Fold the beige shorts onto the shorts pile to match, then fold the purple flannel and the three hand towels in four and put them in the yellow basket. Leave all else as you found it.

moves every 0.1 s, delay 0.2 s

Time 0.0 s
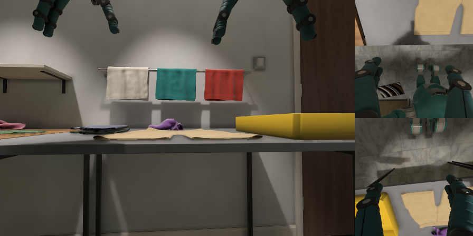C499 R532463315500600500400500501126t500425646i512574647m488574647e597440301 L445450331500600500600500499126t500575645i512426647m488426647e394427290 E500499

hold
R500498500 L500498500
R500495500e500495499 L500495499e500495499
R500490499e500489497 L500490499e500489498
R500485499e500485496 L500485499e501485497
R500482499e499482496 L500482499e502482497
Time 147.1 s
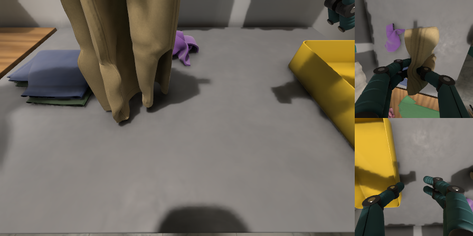C552 R557520307500600500400500500039t500471646i512527647m488527647e618449265 L483491313499597525500525403002t500509644i512489646m488491646e409445289 E500552

L500500500
hold
hold
hold
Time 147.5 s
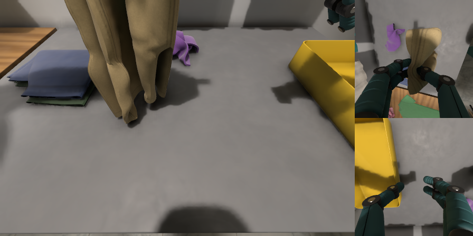C552 R557520307500600500400500500039t500471646i512527647m488527647e618449265 L482489312500597525500525403002t500509644i512489646m488491646e409444289 E500552

hold
hold
hold
hold
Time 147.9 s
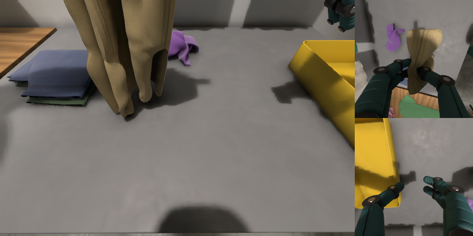C552 R557520307500600500400500500039t500471646i512527647m488527647e618449265 L482490312500597525500525403002t500509644i512489646m488491646e409444289 E500552

hold
hold
hold
hold
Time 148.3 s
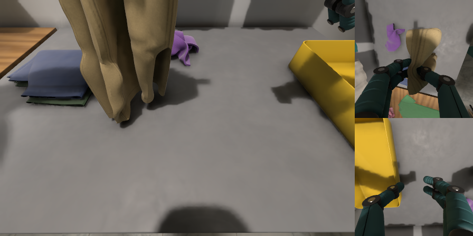C552 R557520307500600500400500500039t500471646i512527647m488527647e618449265 L482490312500597525500525403002t500509644i512489646m488491646e409444289 E500552

hold
hold
hold
hold
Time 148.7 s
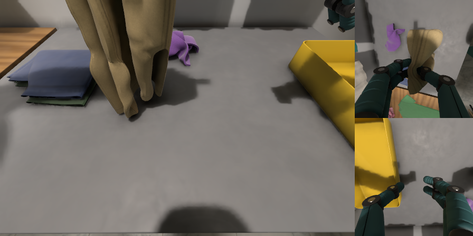C552 R557520307500600500400500500039t500471646i512527647m488527647e618449265 L482490312500597525500525403002t500509644i512489646m488491646e409444289 E500552

hold
hold
hold
hold
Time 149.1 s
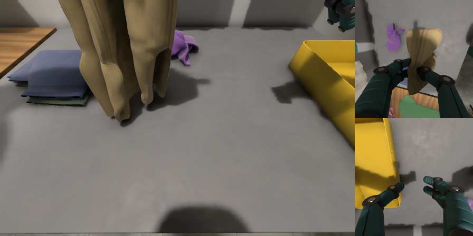C552 R557520307500600500400500500039t500471646i512527647m488527647e618449265 L482490312500597525500525403002t500509644i512489646m488491646e409444289 E500552

hold
hold
hold
hold
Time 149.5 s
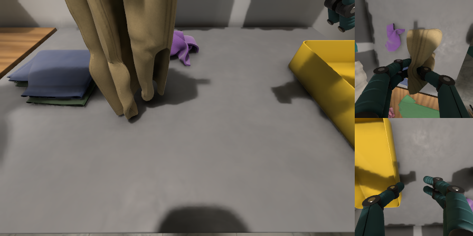C552 R557520307500600500400500500039t500471646i512527647m488527647e618449265 L482490312500597525500525403002t500509644i512489646m488491646e409444289 E500552

hold
hold
hold
hold
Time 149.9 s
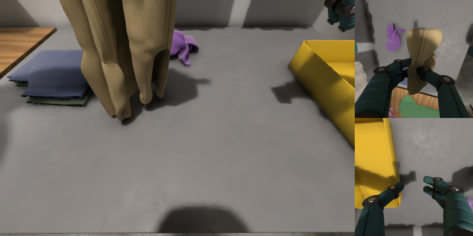C552 R557520307500600500400500500039t500471646i512527647m488527647e618449265 L482490312500597525500525403002t500509644i512489646m488491646e409444289 E500552

hold
hold
hold
hold
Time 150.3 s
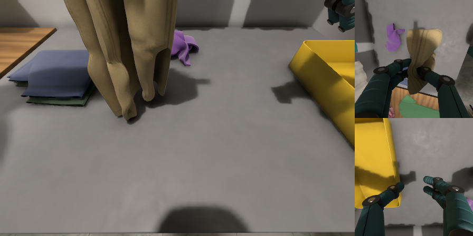C552 R557520307500600500400500500039t500471646i512527647m488527647e618449265 L482490312500597525500525403002t500509644i512489646m488491646e409444289 E500552

hold
hold
hold
hold
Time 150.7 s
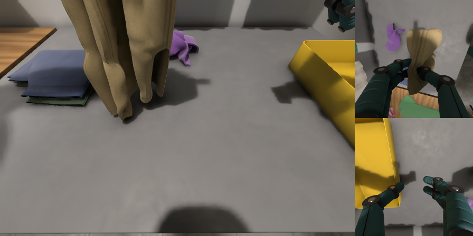C552 R557520307500600500400500500039t500471646i512527647m488527647e618449265 L482490312500597525500525403002t500509644i512489646m488491646e409444289 E500552

hold
hold
hold
hold
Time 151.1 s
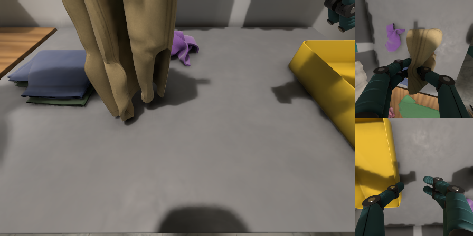C552 R557520307500600500400500500039t500471646i512527647m488527647e618449265 L482490312500597525500525403002t500509644i512489646m488491646e409444289 E500552

hold
hold
hold
hold
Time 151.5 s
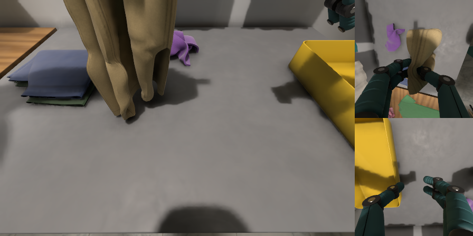C552 R557520307500600500400500500039t500471646i512527647m488527647e618449265 L482490312500597525500525403002t500509644i512489646m488491646e409444289 E500552

hold
hold
hold
hold
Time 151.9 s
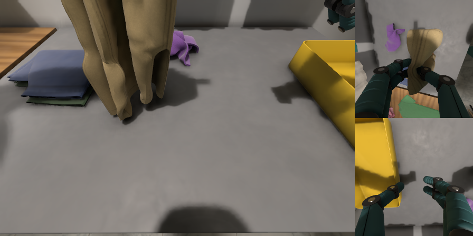C552 R557520307500600500400500500039t500471646i512527647m488527647e618449265 L482490312500597525500525403002t500509644i512489646m488491646e409444289 E500552

hold
hold
hold
L497499499
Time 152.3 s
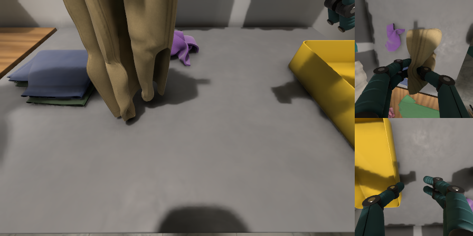C552 R557520307500600500400500500039t500471646i512527647m488527647e618449265 L482490312500597525500525403002t500509644i512489646m488491646e409444289 E500552

L493497498
L488496497501500500500
L483496495
L480495494501500500500
L478495494501500500500
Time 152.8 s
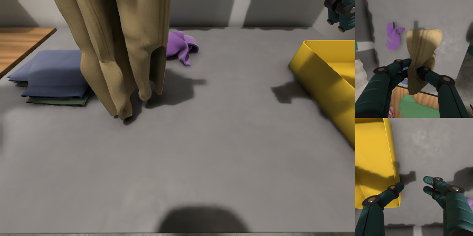C552 R557520307500600500400500500039t500471646i512527647m488527647e618449265 L479489312500597526500526403002t500509644i512489646m488491646e406444287 E500552

L477495494501500500500
L477495494501500500500
L477496494501500500500
L477497494501500500500
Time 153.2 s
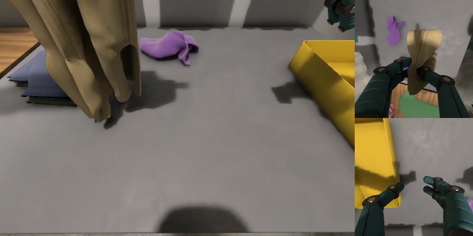C552 R557520307500600500400500500039t500471646i512527647m488527647e618449265 L471487309500596527500527404002t500509644i512489646m488491646e397443282 E500552

L477497494
L478497494501500500500
L477498494
L477498494501500501500
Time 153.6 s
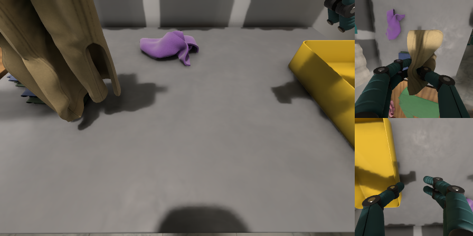C552 R557520307500600500400500500039t500471646i512527647m488527647e618449265 L459485306500596529500529404002t500509644i512489646m488491646e387443275 E500552

L476499494
L475500494501500500500
L473500494
L472501493
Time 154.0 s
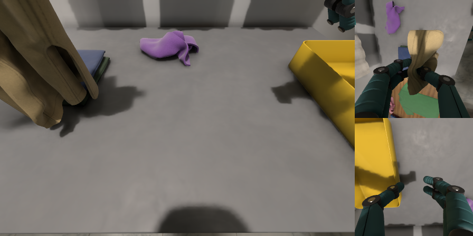C552 R557520307500600500400500500039t500471646i512527647m488527647e618449265 L449485304500595531500531405002t500509644i512489646m488491646e378443266 E500552

L471501493501500500500
L471501494
L472501494
L474502494
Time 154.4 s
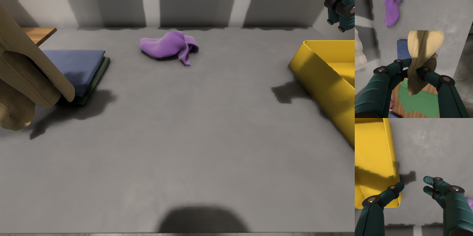C552 R557520307500600500400500500039t500471646i512527647m488527647e618449265 L437485301500595532500532405002t500509644i512489646m488491646e369442253 E500552

L477502495501500500500
L480502496
L485502497501500500500
L490504498
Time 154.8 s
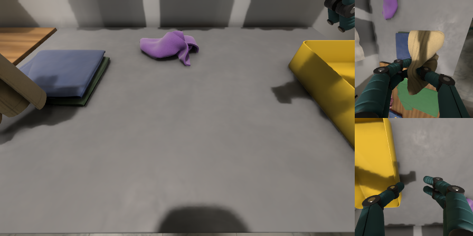C552 R557520307500600500400500500039t500471646i512527647m488527647e618449265 L425486299500594533500533406002t500509644i512489646m488491646e363440238 E500552

L494507501
L496511504
L497517507
L498522510
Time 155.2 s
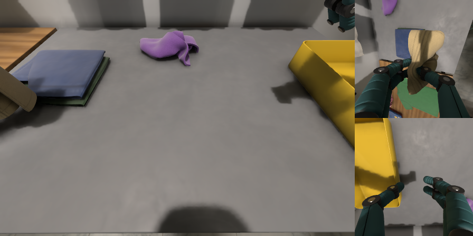C552 R557520307500600500400500501039t500471646i512527647m488527647e618449265 L420488298500594534500534406002t500509644i512489646m488491646e362439231 E500552

L499524513
L499525515e501509512
L500525515e501509513
L500523516501500500500e502510514
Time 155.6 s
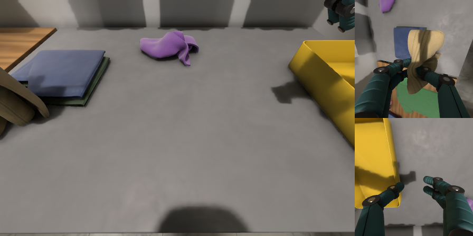C552 R557520307500600500400500500039t500471646i512527647m488527647e618449265 L419497302500594534500534406002t500509644i512489646m488491646e362442234 E500552

L500520516
L501517516501500500500
L501515517
L501516518501500500500
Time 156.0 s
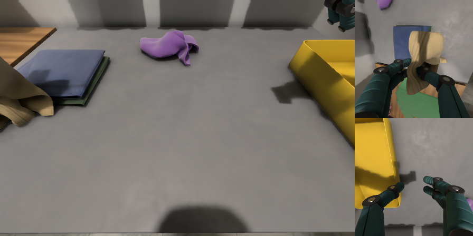C552 R557520307500600500400500500039t500471646i512527647m488527647e618449265 L419507309500594534500534406002t500509644i512489646m488491646e362446241 E500552

L501515519
L501514520502500500500
L501513521
L501512521
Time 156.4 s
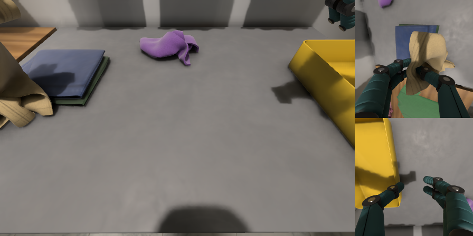C552 R557519307500600500400500500039t500471646i512527647m488527647e618449265 L419513317500594535500535406002t500509644i512489646m488491646e364452247 E500552

L501509521501500500500
L501507522
L501505522502500500500
L501504522503500501500
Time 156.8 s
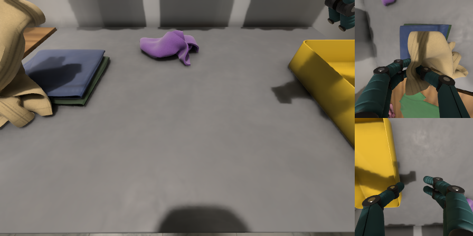C552 R557519307500600500400500500039t500471646i512527647m488527647e618449265 L420519327501593536500536407002t500509644i512489646m488491646e366457254 E500552

L502503522503500501500
L502503522503500500500
L501502522
L501502523502500500500
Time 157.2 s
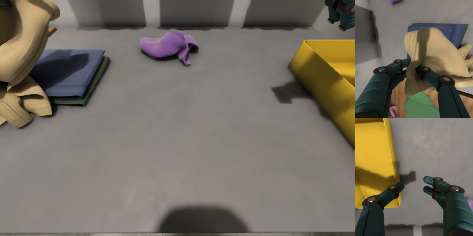C552 R557519307500600500400500500039t500471646i512527647m488527647e618449265 L420522337500592539499539408002t500509644i512489646m488491646e370461260 E500552

L502502523503500500500
L502501523503500500500
L501500524503500500500e510502512
L501501524503500500500e511502512
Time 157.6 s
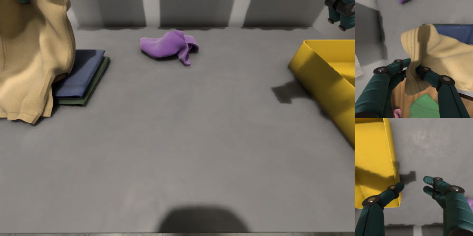C552 R557519307500600500400500500039t500471646i512527647m488527647e618449265 L421523346500591541499541409002t500509644i512489646m488491646e374464265 E500552

L501501522503500500500
L501500519
L501500514502500500500
L501500510
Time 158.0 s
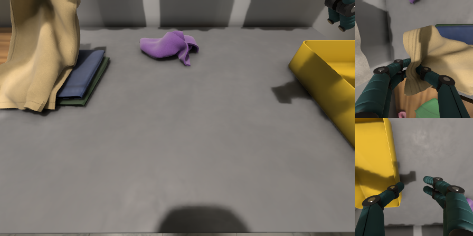C552 R557520307500600500400500500039t500471646i512527647m488527647e618449265 L422523358500589545500545411002t500509644i512489646m488491646e378465270 E500552

L501500505
L500499502
hold
hold
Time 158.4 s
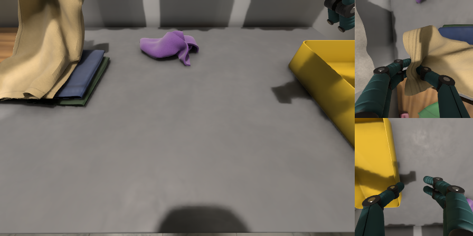C552 R557520307500600500400500500039t500471646i512527647m488527647e618449265 L422523362500588547500547412002t500509644i512489646m488491646e381466273 E500552

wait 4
E509495
E532482
E562466
E583454
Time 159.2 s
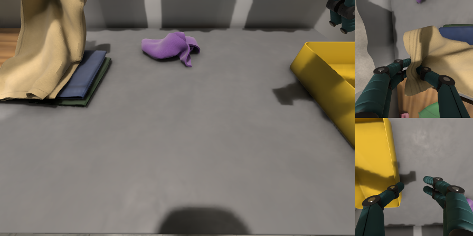C552 R559520305500600500400500503039t500471646i512527647m488527647e618449262 L425523364501588547498547412002t500509644i512489646m488491646e382467275 E501551

E585453
E564464
hold
hold
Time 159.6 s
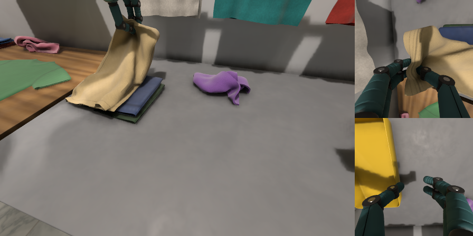C541 R579523280500600500406500535039t500471646i512527647m488527647e621453219 L471527379516588544469547417002t500509644i512489646m488491646e402470309 E520541

hold
hold
hold
hold
hold
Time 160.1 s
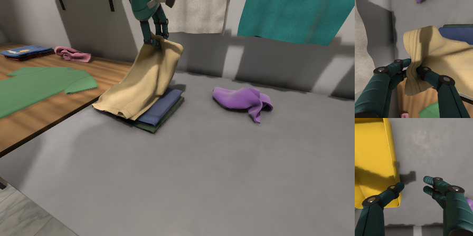C538 R582524273500600500410500543039t500471646i512527647m488527647e620453209 L483528380520588542462547420002t500509644i512489646m488491646e408471316 E525538

hold
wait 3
L501498499
L502496497
L503493496
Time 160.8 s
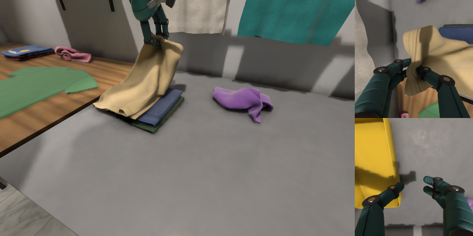C538 R583524273500600500410500543039t500471646i512527647m488527647e620453209 L483528380520588542462547420002t500509643i512489646m488491646e408471316 E525538

L504490495
L505489494
L505488493
L505488492
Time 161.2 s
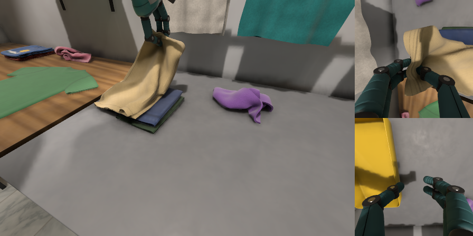C538 R583524273500600500410500543039t500471646i512527647m488527647e620453209 L484525379520588543462547420002t500509644i512489646m488491646e408469316 E525538

L505488492
L504488492
L503487492
L503488492
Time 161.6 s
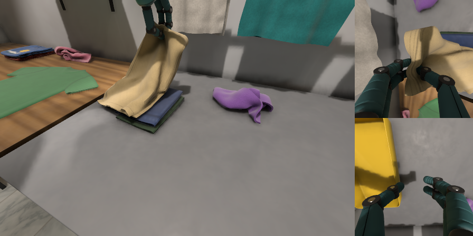C538 R583524273500600500410500543039t500471646i512527647m488527647e620453209 L487520375520588543462547420002t500509644i512489646m488491646e409467316 E525538

L503488492
L502487492
L501487491
L500489492
